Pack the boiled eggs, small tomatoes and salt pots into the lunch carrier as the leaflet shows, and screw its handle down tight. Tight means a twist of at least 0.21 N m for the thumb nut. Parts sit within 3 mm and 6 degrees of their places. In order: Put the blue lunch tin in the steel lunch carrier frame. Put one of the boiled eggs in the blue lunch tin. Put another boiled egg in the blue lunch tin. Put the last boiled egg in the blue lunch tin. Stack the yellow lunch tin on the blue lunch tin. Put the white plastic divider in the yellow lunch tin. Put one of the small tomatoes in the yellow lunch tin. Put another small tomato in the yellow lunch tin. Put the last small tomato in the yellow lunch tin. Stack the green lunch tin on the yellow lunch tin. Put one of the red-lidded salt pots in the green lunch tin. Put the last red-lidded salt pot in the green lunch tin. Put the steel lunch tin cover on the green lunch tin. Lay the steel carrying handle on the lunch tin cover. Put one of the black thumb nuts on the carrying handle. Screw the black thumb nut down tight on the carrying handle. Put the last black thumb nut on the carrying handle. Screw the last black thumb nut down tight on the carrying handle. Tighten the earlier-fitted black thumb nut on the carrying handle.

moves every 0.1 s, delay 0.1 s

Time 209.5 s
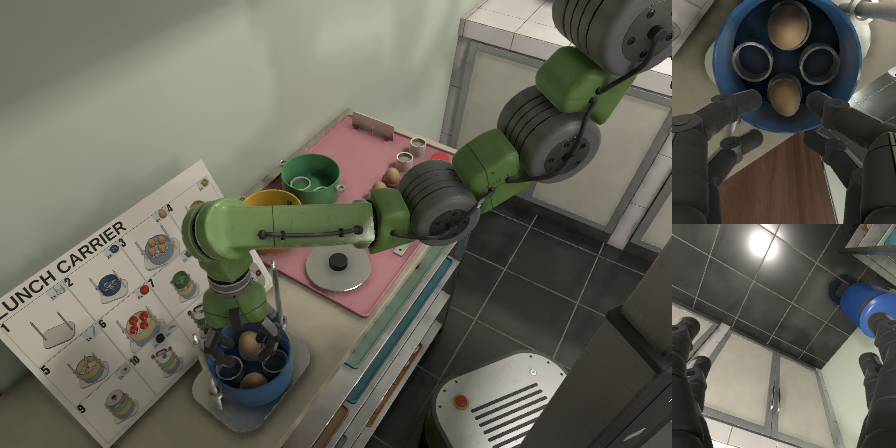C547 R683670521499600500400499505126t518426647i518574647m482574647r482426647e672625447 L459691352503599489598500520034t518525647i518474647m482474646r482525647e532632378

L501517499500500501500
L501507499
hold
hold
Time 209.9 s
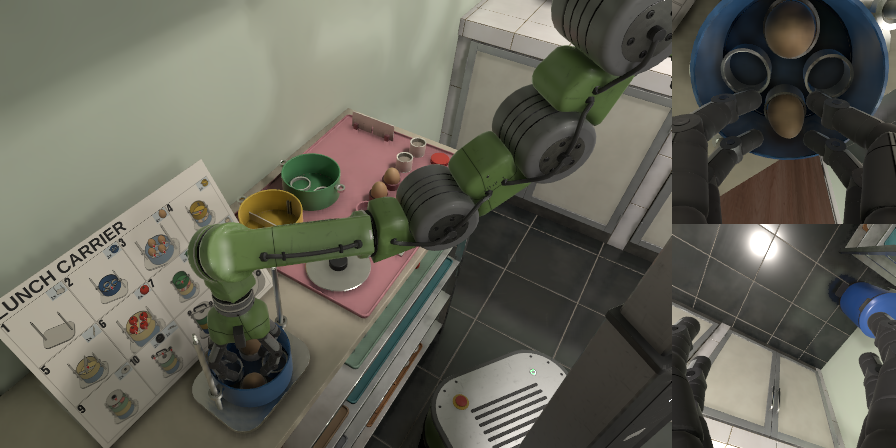C547 R683670521499600500400499505126t518426647i518574647m482574647r482426647e672625447 L459699352502599489598500521034t518525647i518474647m482474646r482525647e532634378

hold
hold
L503502499500498502500t500499500i500502500m500502500r500498500
L503504499500496504500t500496499i500505499m500505499r500494499
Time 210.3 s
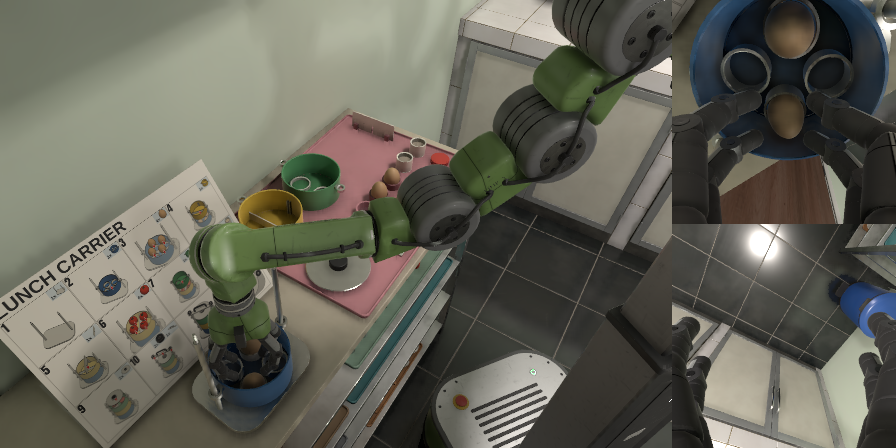C547 R683670521499600500400499505126t518426647i518574647m482574647r482426647e672625447 L459699352502599489598501521034t518525647i518474647m482475646r482525647e533634378

L503506499499495505500t500499500i500502500m500502500r500498500
L502505499499496505500
L503506499
L501505498r500501500
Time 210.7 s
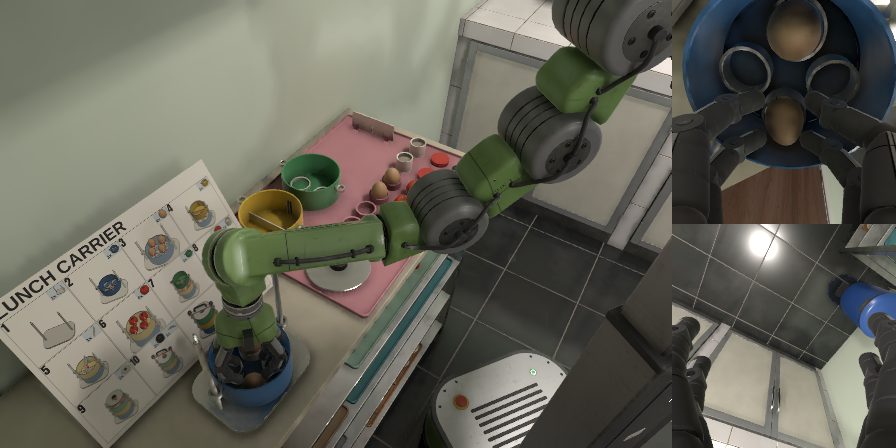C547 R683670521499600500400499505126t518426647i518574647m482574647r482426647e672625447 L460702352496599488596507527030t518523646i518477646m482477646r482522647e536636379

L501506498
L501506498
L502504499
L501501499
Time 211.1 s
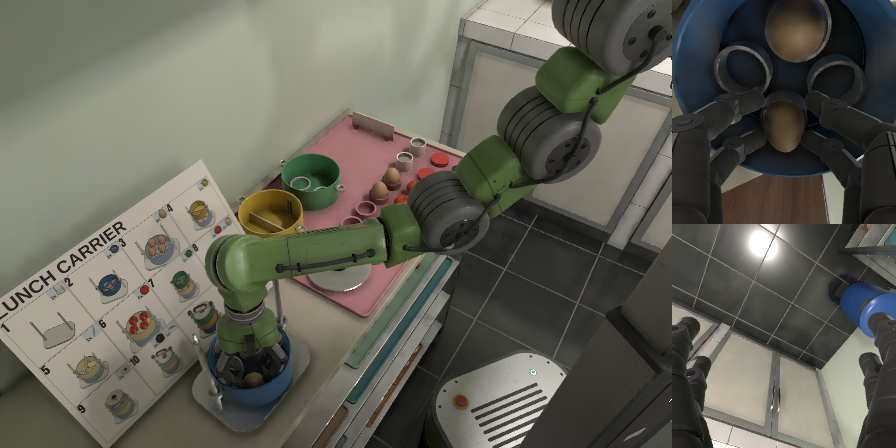C547 R683670521499600500400499505126t518426647i518574647m482574647r482426647e672625447 L460705351496599488596507527030t518523647i518477647m482477646r482523647e537637378

L501500499
hold
hold
Lt500495500i500505500m500504500r500495500
hold
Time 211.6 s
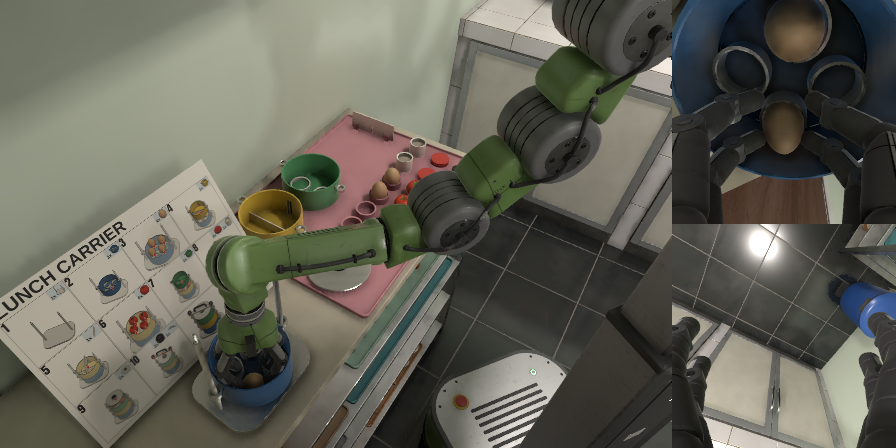C547 R683670521499600500400499505126t518426647i518574647m482574647r482426647e672625447 L460705351496599488596507527030t518523647i518477647m482477646r482523646e537637378

Lt500495500i500505500m500501500r500501500
Lt500495500i500505500m500499500r500501500
Lt500495498i500507497m500509497r500490497
Lt500488495i500518492m500522492r500477492
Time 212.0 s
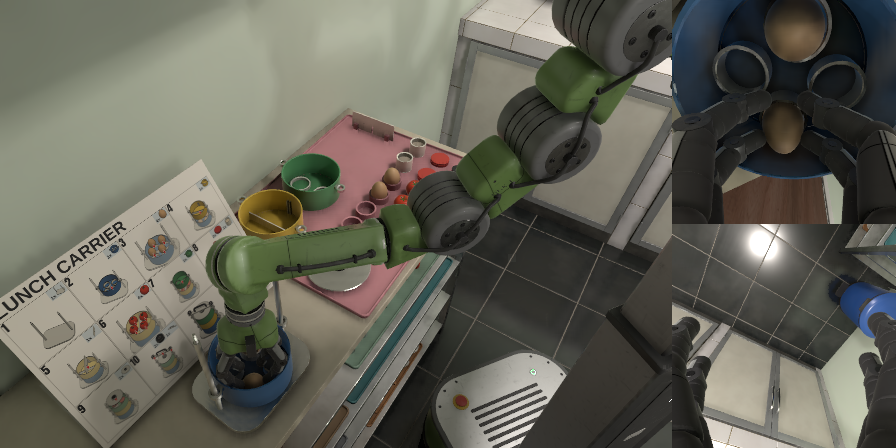C547 R683670521499600500400499505126t518426647i518574647m482574647r482426647e672625447 L460705351496599488596507526017t518516647i518483647m482477647r482522647e537637378

Lt500482490i500527485m500533484r500467484
Lt500489495i500516492m500526489r500475489
Lt500499500i500502500m500518493r500482493
Lt500504502i500495503m500511497r500489497
Lt500506502i500492504m500508498r500493498
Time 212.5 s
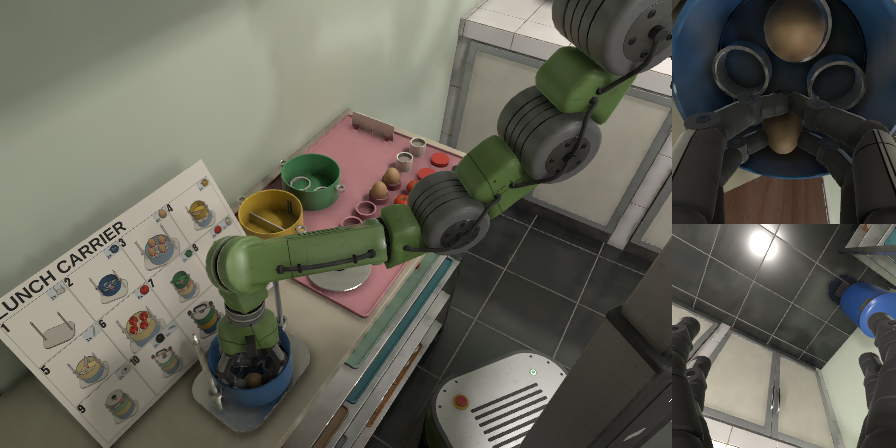C547 R683670521499600500400499505126t518426647i518574647m482574647r482426647e672625447 L460705351496599488596507527000t518508643i518496640m482480646r482519646e537637378

Lm500508498
hold
Li500499500
hold
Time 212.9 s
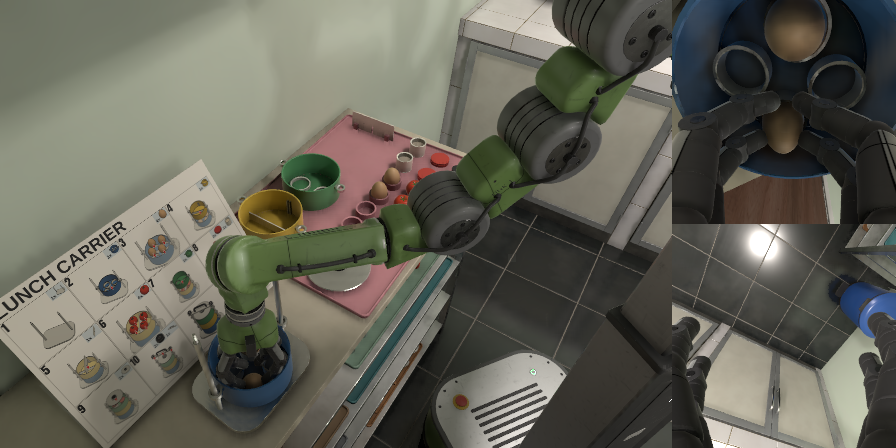C547 R683670521499600500400499505126t518426647i518574647m482574647r482426647e672625447 L460705351496599488596507526009t518514644i518489644m482479646r482520646e537637378

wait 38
L501499500
L501498500
L501497500
hold
L501499500497501497500
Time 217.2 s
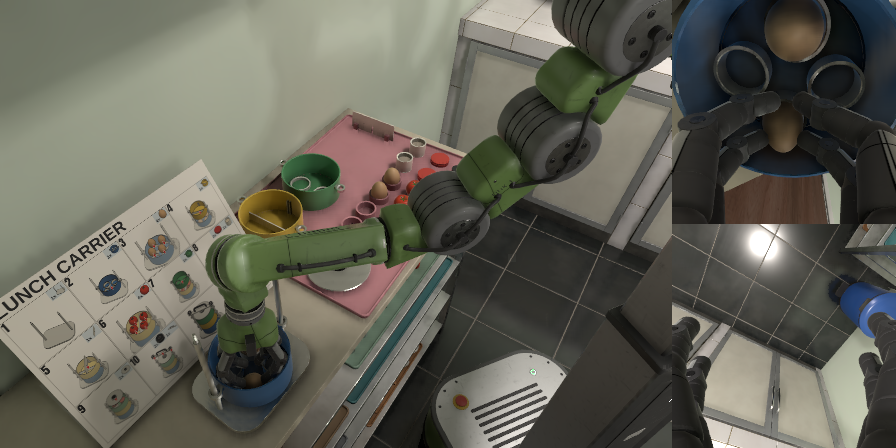C547 R683670521499600500400499505126t518426647i518574647m482574647r482426647e672625447 L460704351496599488596507526009t518514644i518489644m482481646r482519646e537637378

L500500501494502494500
L499500502493503493500
L499501503492504493500
L500501503492504493500
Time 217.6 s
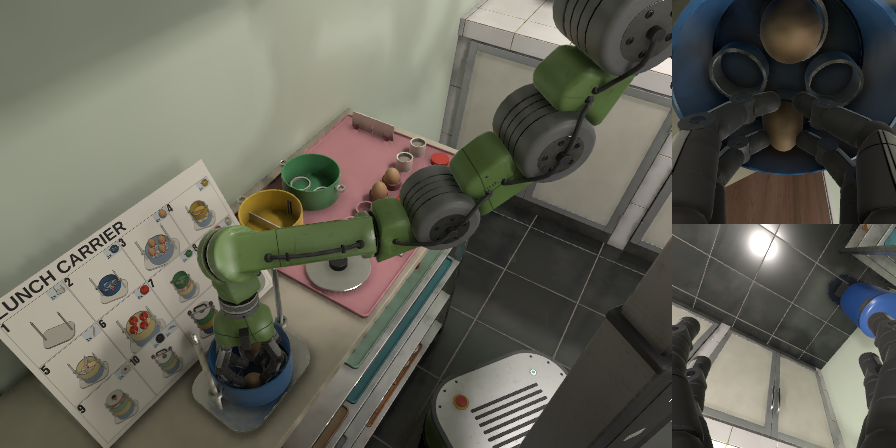C547 R683670521499600500400499505126t518426647i518574647m482574647r482426647e672625447 L460705352503598480597501523009t518514644i518489644m482481646r482518646e533635379

L500501502493503494500
L501502501496502496500
L501502500
L501502500
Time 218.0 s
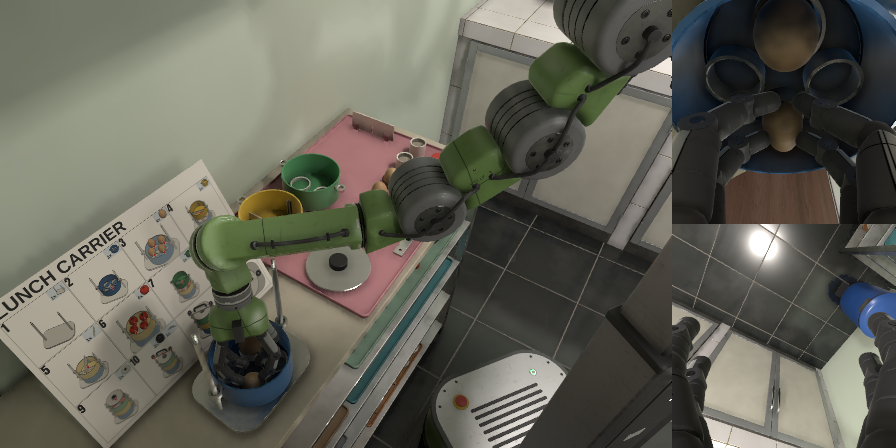C547 R683670521499600500400499505126t518426647i518574647m482574647r482426647e672625447 L459705352509595472598496519009t518514644i518489644m482481646r482518646e529633381

L501503499
hold
hold
hold
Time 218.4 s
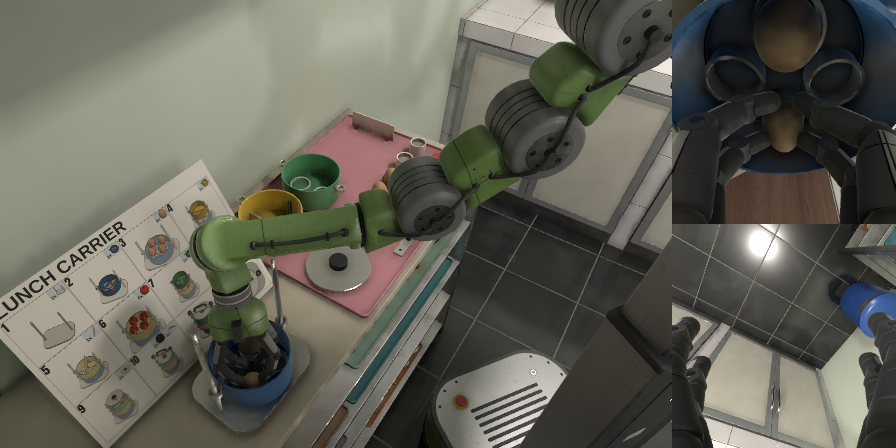C547 R684670521499600500400499505126t518426647i518574647m482574647r482426647e672625447 L459705352509595471598496519009t518514644i518489644m482482646r482518646e528633381

L501502501500500498500
L501502501499501496500
L501502501499501494500
L502502501499501495500
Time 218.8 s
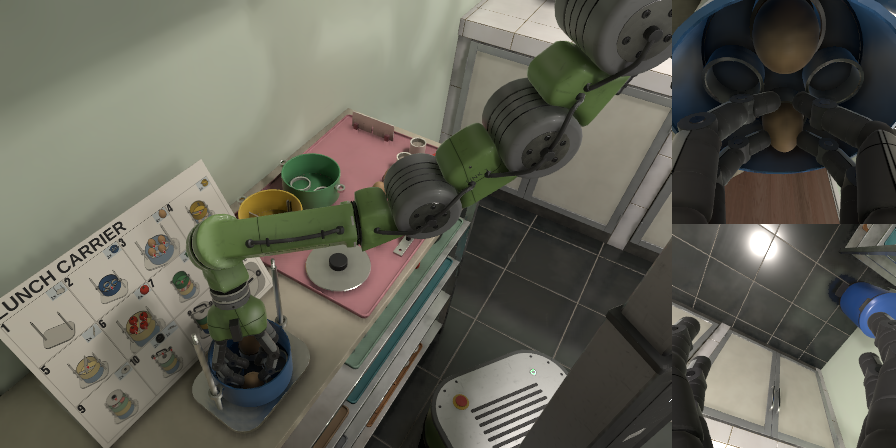C547 R684670521499600500400499505126t518426647i518574647m482574647r482426647e672625447 L459705352512595470598493518009t518514644i518489644m482482646r482518646e527632382

L502502501499501497500
hold
hold
hold
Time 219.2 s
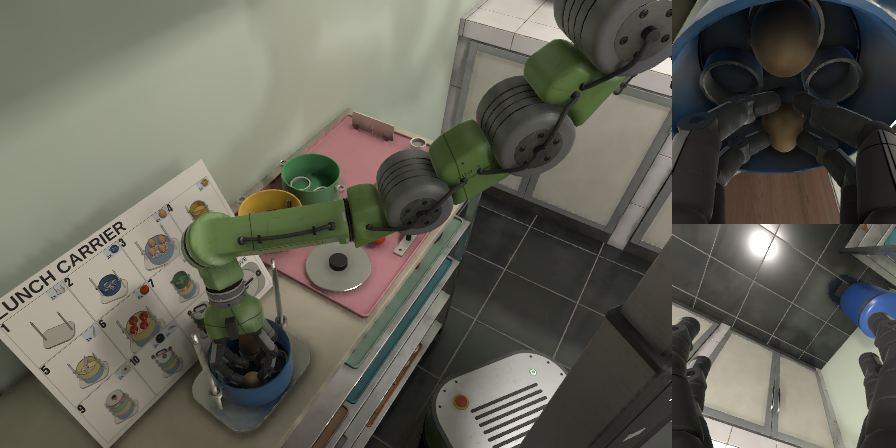C547 R683670521499600500400499505126t518426647i518574647m482574647r482426647e672625447 L459705352516593468598490517009t518514644i518489644m482481646r482518646e524630382

hold
Lt500501501i500498501m500504499r500495499
Lt500505502i500493502m500499500r500500499
Lt500509502i500488503m500496501r500505501
Lt500509501i500489502m500495501r500506501
Lm500495501r500506501
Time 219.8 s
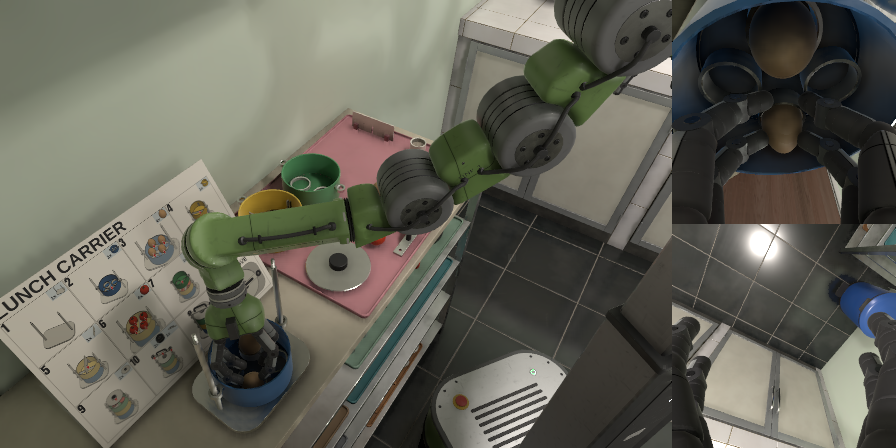C547 R683670521499600500400499505126t518426647i518574647m482574647r482426647e672625447 L459706353516594468598489517022t518520646i518482646m482479646r482521646e524630382

Li500493501r500503500
Li500492501m500499500r500501500
Li500492502
Li500491502
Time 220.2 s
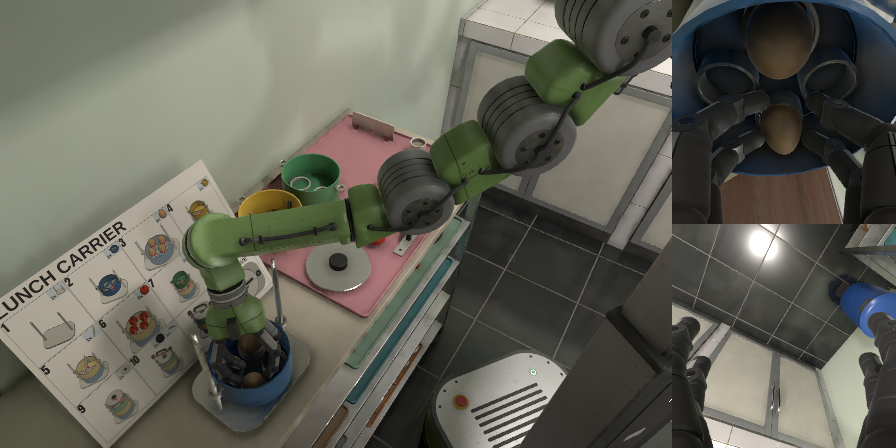C547 R684670521499600500400499505126t518426647i518574647m482574647r482426647e672625447 L460706353516594469598489517028t518524646i518480645m482476647r482525647e524630382

Li500491502
Li500491502
Li500490502
Li500490503
Li500489503
hold
L500499498502499502500i500488503
L500498497506498506500t500501500i500486503m500499500r500501500
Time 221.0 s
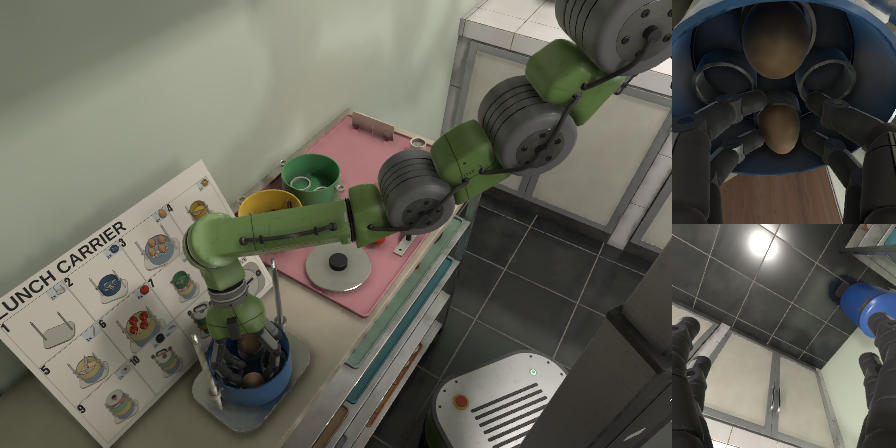C547 R684670521499600500400499505126t518426647i518574647m482574647r482426647e672625447 L460706353516594469598489517030t518524646i518478646m482476647r482524647e524630382

L500498496508497508500i500486502
L501498496508497509500t500501500i500492501
L501498496507497508500t500501500i500504499
L502499497507497508500i500508498
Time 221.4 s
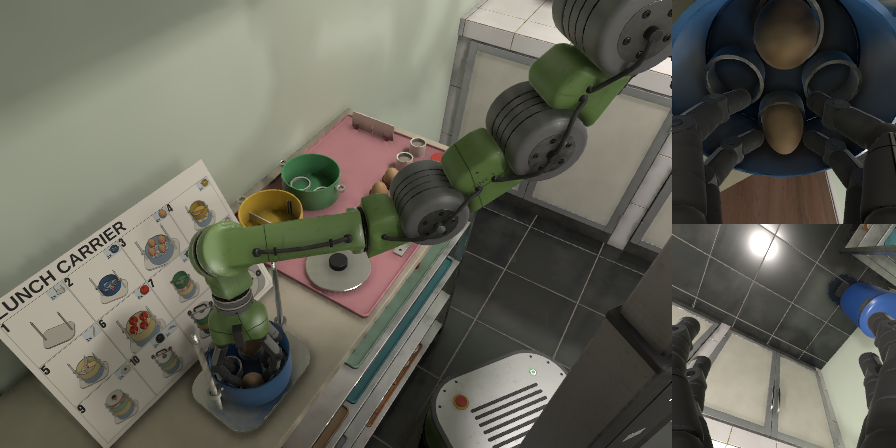C547 R683670521499600500400499505126t518426647i518574647m482574647r482426647e672625447 L459705352506598479598498520043t518525646i518466648m482475647r482525647e530633380

L501500498505498506500
L502502499i500504499
Li500502500
hold
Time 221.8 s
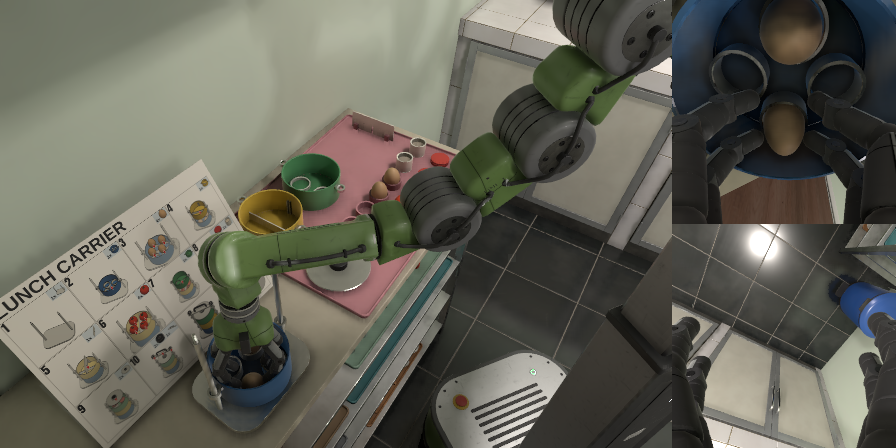C547 R683670521499600500400499505126t518426647i518574647m482574647r482426647e672625447 L459706352500599485597503523036t518526646i518473647m482475647r482525647e534636379

hold
hold
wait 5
L502499499501500501500
L502499498t500498500i500503500m500503500r500497500
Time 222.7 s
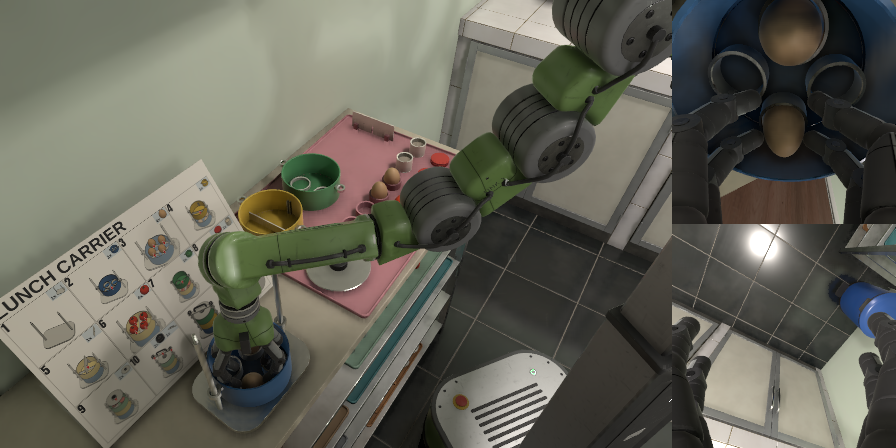C547 R683670521499600500400499505126t518426647i518574647m482574647r482426647e672625447 L459706352500599485597503523036t518526646i518474647m482475647r482525647e534636379

L502499498501500501500t500492500i500509500m500505500r500495500
Lt500490500i500505500m500505500r500495500
Lt500495500i500505500m500501500r500498500
Lt500500499i500501500m500502500
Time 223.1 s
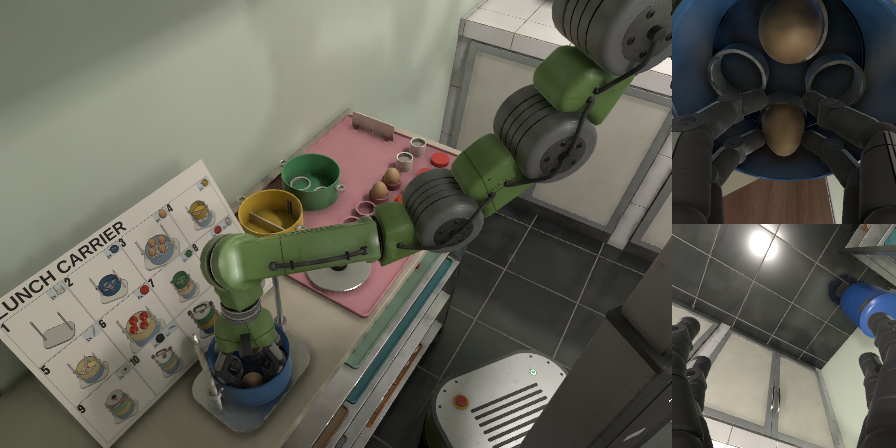C547 R683670521499600500400499505126t518426647i518574647m482574647r482426647e672625447 L459706351499599486597504523023t518519647i518480647m482477647r482523647e535636379

Lt500496498i500510497m500511497r500489497
Lt500487495i500520492m500523492r500478492
Lt500479491i500530484m500533484r500467484
Lt500482491i500525485m500535482r500465482
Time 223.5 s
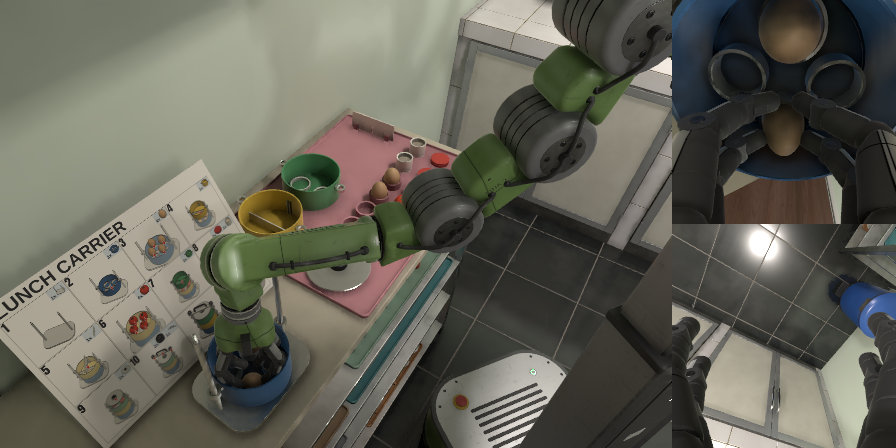C547 R683670521499600500400499505126t518426647i518574647m482574647r482426647e672625447 L459706351499599486597504523000t518510643i518493642m482479647r482521647e535636379

Lt500492496i500513494m500530486r500470486
Lt500496498i500506498m500523490r500477490
Lt500501500i500500501m500517494r500483494
Lt500505502i500495503m500510497r500490497
Lt500506502i500492503m500508498r500492498
hold
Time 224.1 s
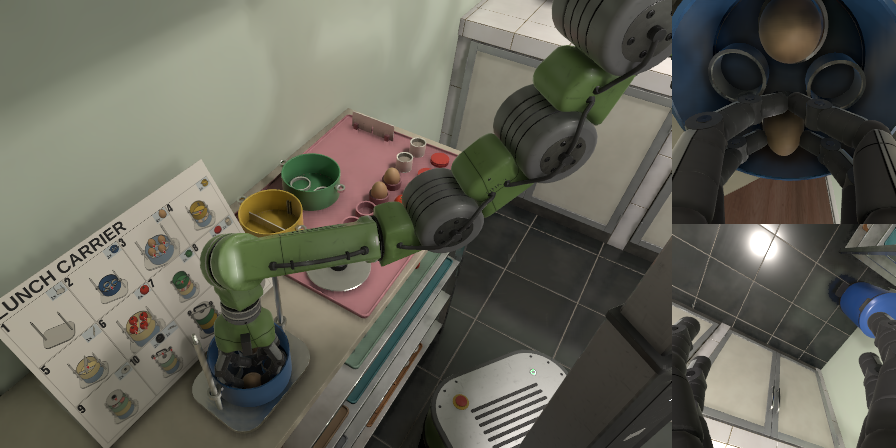C547 R683670521499600500400499505126t518426647i518574647m482574647r482426647e672625447 L459706351499599486597504523000t518510643i518495642m482479646r482521646e535636379

Lt500502501i500496501
hold
hold
L500501501498500498500
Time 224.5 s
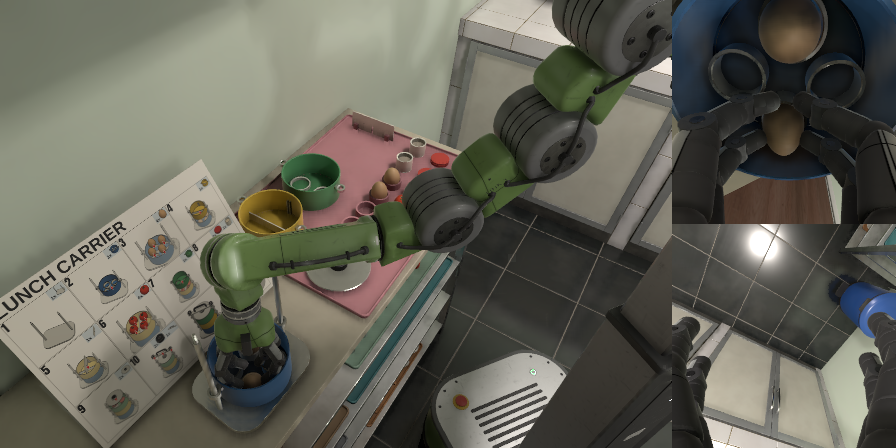C547 R683670521499600500400499505126t518426647i518574647m482574647r482426647e672625447 L459706351499599486597504523009t518514645i518489644m482478647r482521647e535636379

L500501502495500497500
L500500502
L500498501498500499500
L500497501499501498500r500492497
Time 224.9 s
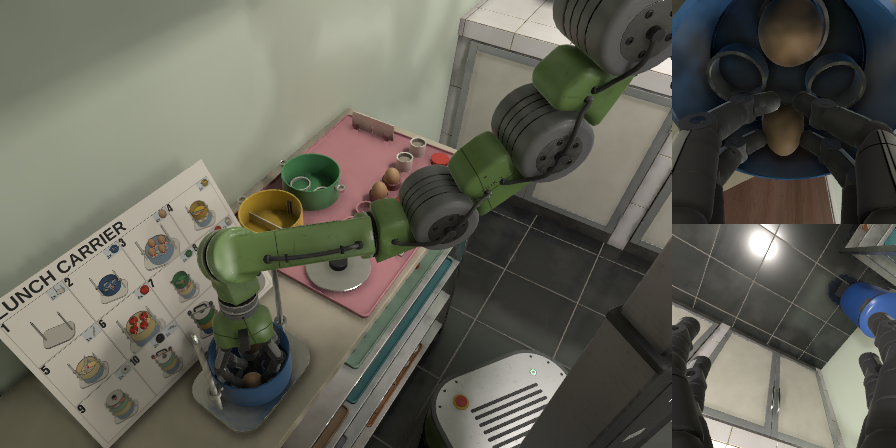C547 R683670521499600500400499505126t518426647i518574647m482574647r482426647e672625447 L459706352502598481597502523009t518514645i518489644m482478647r482521647e533635380

L500496500497501498500
L500497500496501497500
L501498501495502496500r500493498
L500499501495502495500
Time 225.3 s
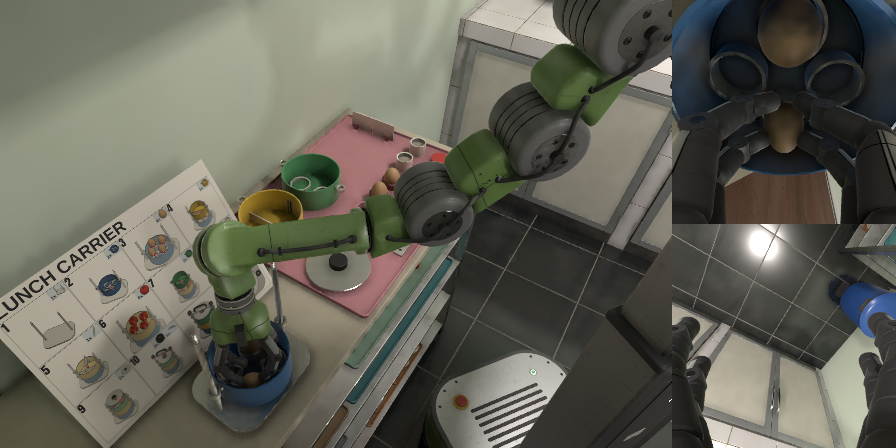C547 R683670521499600500400499505126t518426647i518574647m482574647r482426647e672625447 L459705352506597477598499521009t518514645i518489644m482481646r482519646e531634380

L500499501495502496500
L500499500497501497500
hold
hold
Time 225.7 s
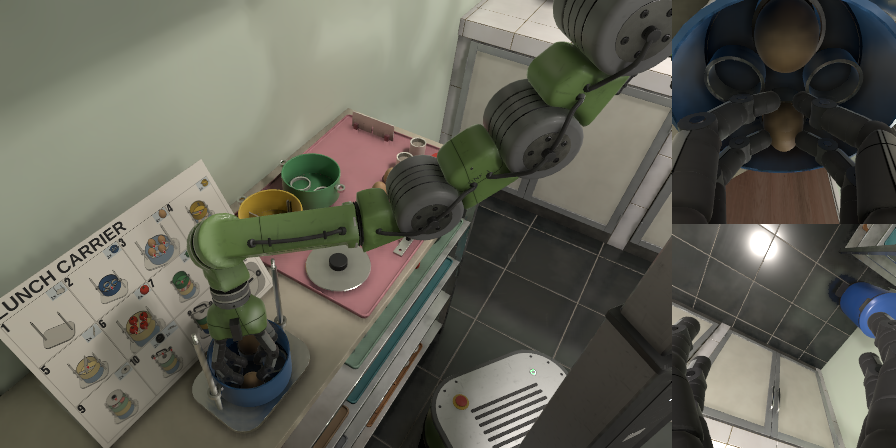C547 R683670521499600500400499505126t518426647i518574647m482574647r482426647e672625447 L459705352510595471598495519009t518514645i518489644m482482646r482518645e528632382

hold
hold
Lt500503500i500496501m500502499r500499499
Lt500508501i500490502m500496500r500504500
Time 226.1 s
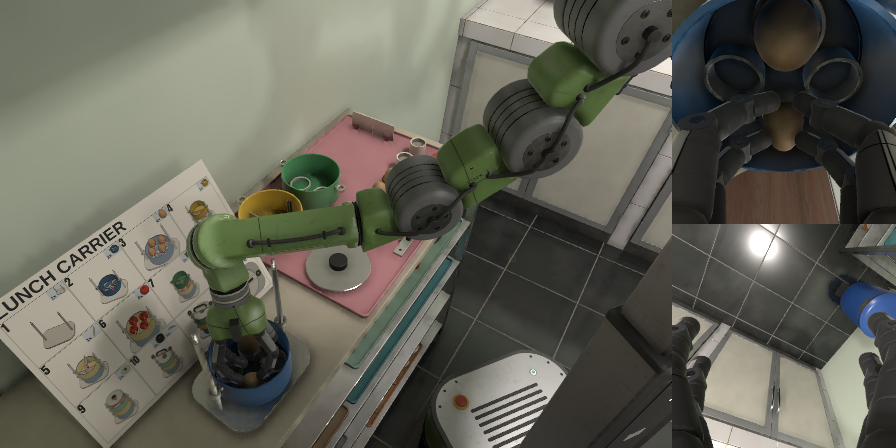C547 R683670521499600500400499505126t518426647i518574647m482574647r482426647e672625447 L459705352510595471598495519009t518514645i518489644m482482646r482517645e528632382

Lt500511501i500487502m500492500r500508501
Lt500509501i500489502m500492501r500508501
Lt500505501r500505501
L501499499501500501500
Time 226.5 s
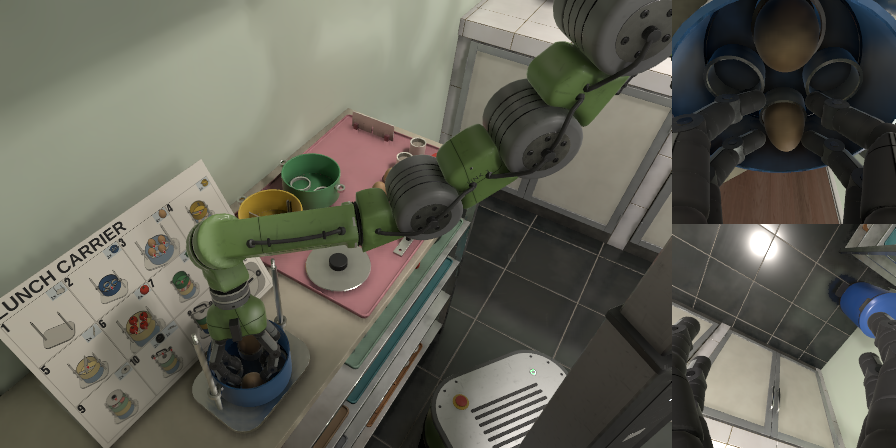C547 R683670521499600500400499505126t518426647i518574647m482574647r482426647e672625447 L459705352510595471598495519032t518525646i518477646m482476646r482525646e528632382

L502499498504499503500
L503498497508498505500
L503498497510498507500
L503498497510498507500
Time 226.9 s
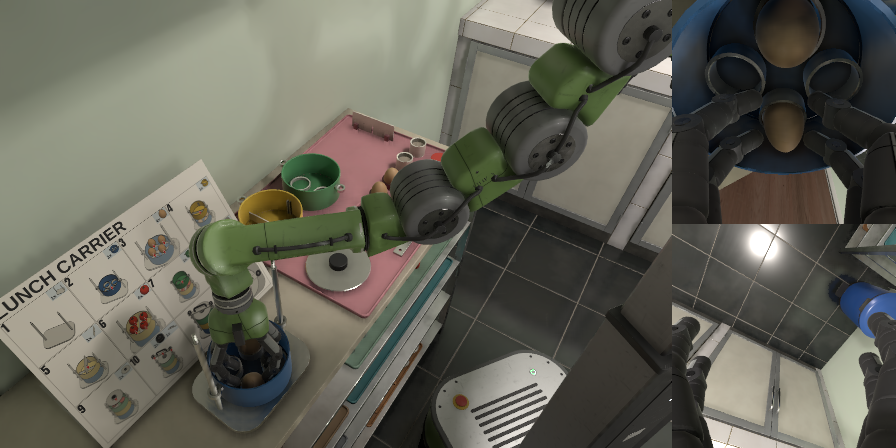C547 R683670521499600500400499505126t518426647i518574647m482574647r482426647e672625447 L459705352506597479598498521035t518526647i518475647m482474647r482526646e530633380

L503500498508498506500
L502502498506499504500
L502503499
L502503499501500501500
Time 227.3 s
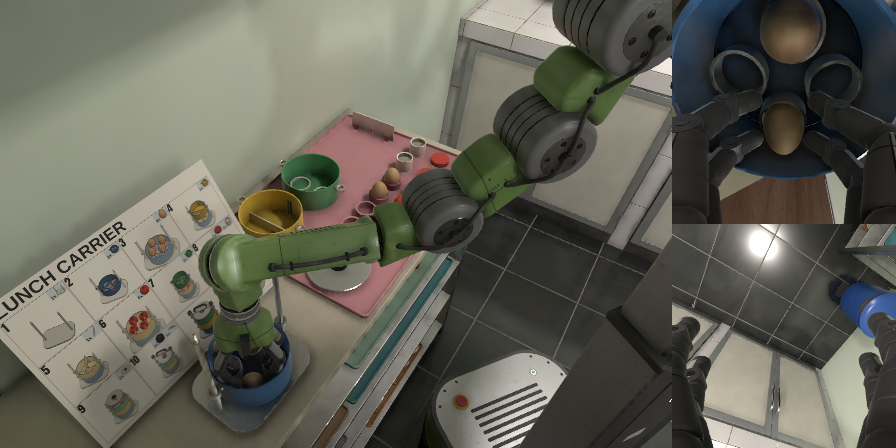C547 R683670521499600500400499505126t518426647i518574647m482574647r482426647e672625447 L459705352499599489597503522035t518526647i518475647m482474647r482525646e534636378

hold
L501501499
hold
hold
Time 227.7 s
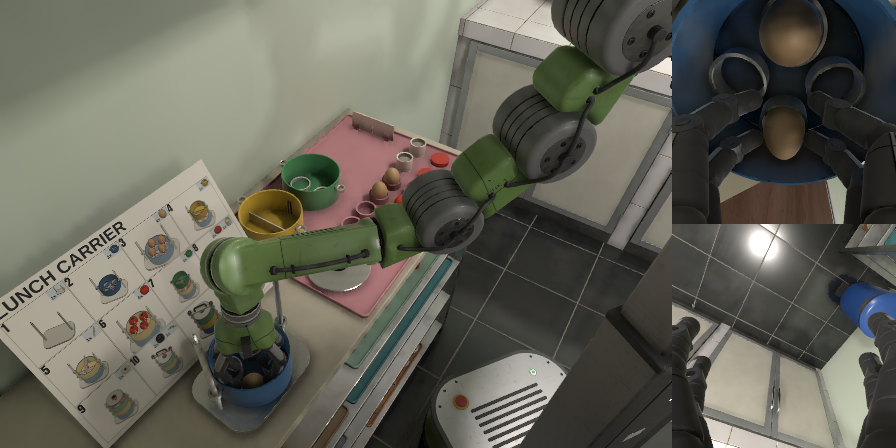C547 R683670521499600500400499505126t518426647i518574647m482574647r482426647e672625447 L459706352499599489597504523035t518526647i518475647m482474647r482525646e535636378

Lt500497500i500502500m500503500r500498500
Lt500496499i500506499m500506499r500495499
L501499499t500490497i500514496m500514496r500487496
L501498499t500487495i500520493m500520493r500480493
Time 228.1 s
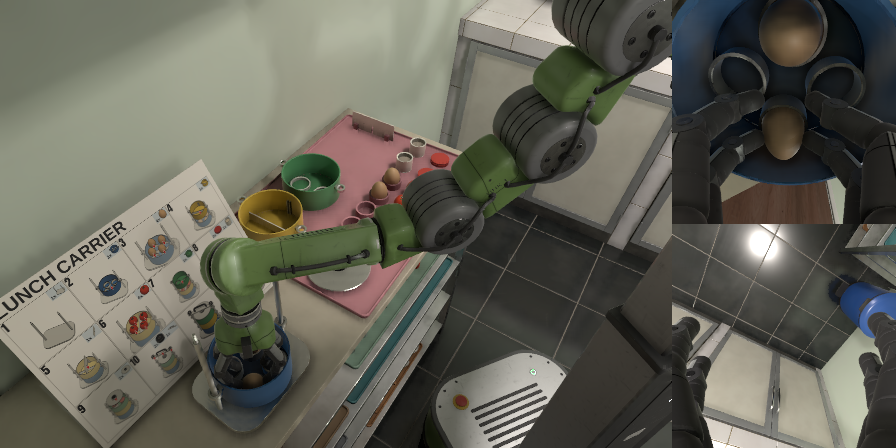C547 R683670521499600500400499505126t518426647i518574647m482574647r482426647e672625447 L459706351499599489597504523028t518523646i518478646m482477646r482524646e535636378

Lt500500501i500500501m500499500r500501500
L502499499t500501503i500498503r500502501
Lt500502503i500497504
Lt500497501
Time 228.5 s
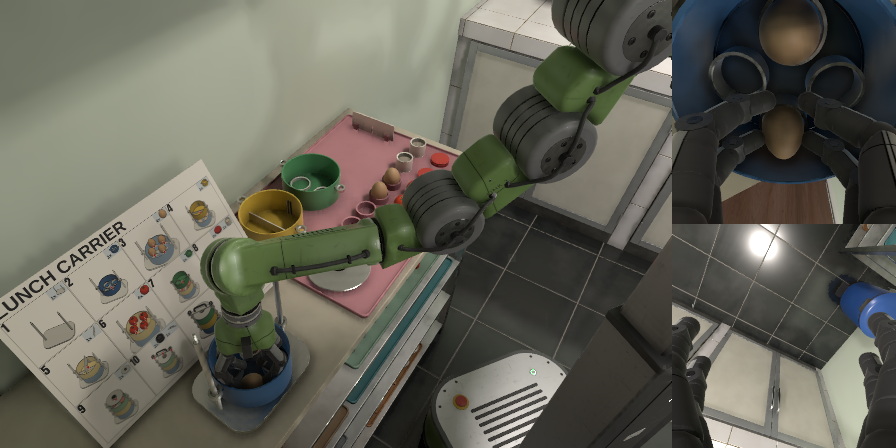C547 R683670521499600500400499505126t518426647i518574647m482574647r482426647e672625447 L460706351499599489597504523017t518518646i518485646m482476646r482524646e535636378

Lt500495500
Lt500497499i500504499m500505499r500495499
Lt500491496i500514494m500516495r500483495
Lt500484491i500525486m500528488r500472488
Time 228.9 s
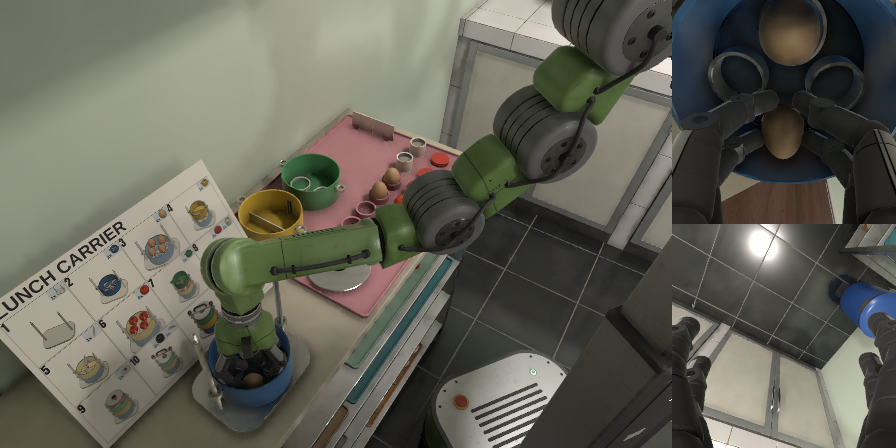C547 R683670521499600500400499505126t518426647i518574647m482574647r482426647e672625447 L460706351499599489597504523009t518513646i518489646m482477646r482523646e535636378

L501499499t500481489i500528482m500534483r500466483
Lt500485491i500521486m500533484
hold
Lt500486493i500520488m500532485
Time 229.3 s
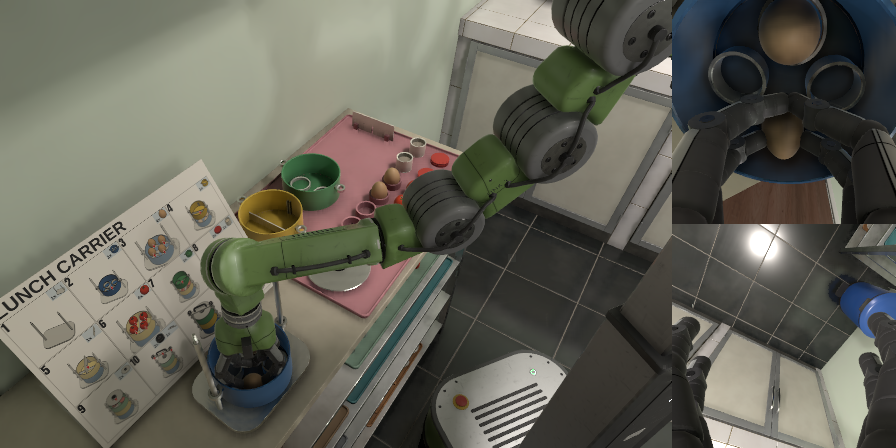C547 R683670521499600500400499505126t518426647i518574647m482574647r482426647e672625447 L460706351499599489597504523000t518507643i518497642m482479645r482520646e535636378

hold
hold
Lt500486492
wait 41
L501499500498500499500
L500499501496500498500
L500498501496500497500
L500497501496500497500
L500497501495501496500
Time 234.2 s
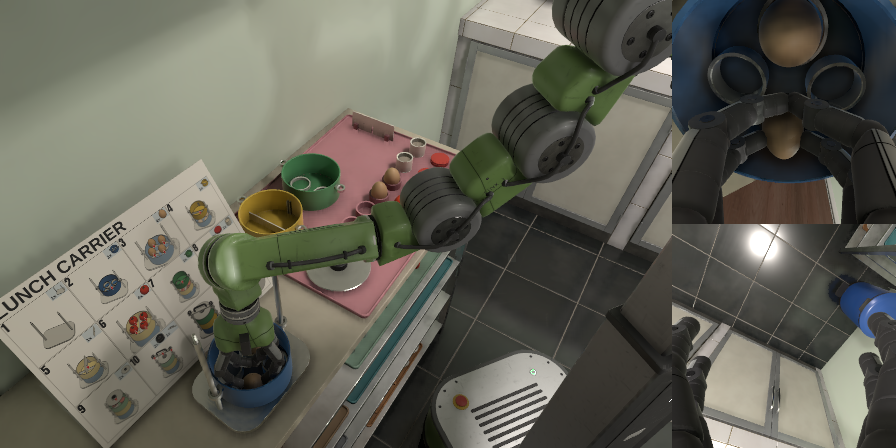C547 R683670521499600500400499505126t518426647i518574647m482574647r482426647e672625447 L459706351501599485597502522000t518507643i518497642m482479645r482520646e533635379

L500498501493502495500
L500500501492502494500
L499500502492502495500
L500500501495501497500
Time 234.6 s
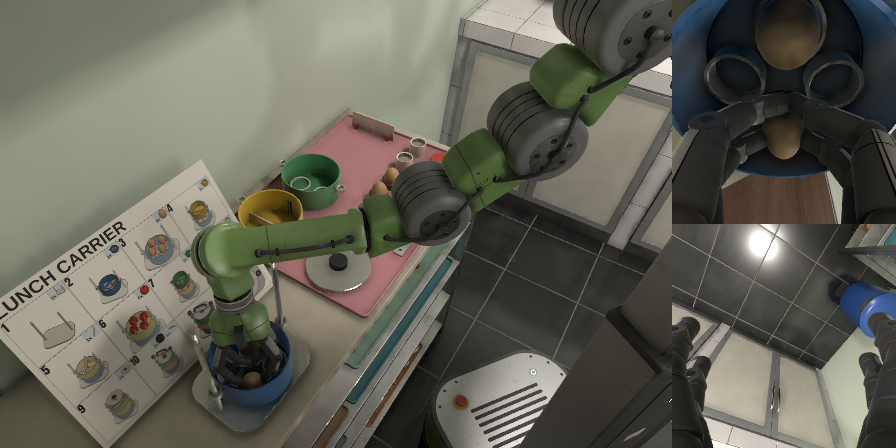C547 R683670521499600500400499505126t518426647i518574647m482574647r482426647e672625447 L459706352508597476598497520000t518507643i518497642m482479645r482520646e529633380

hold
hold
hold
hold
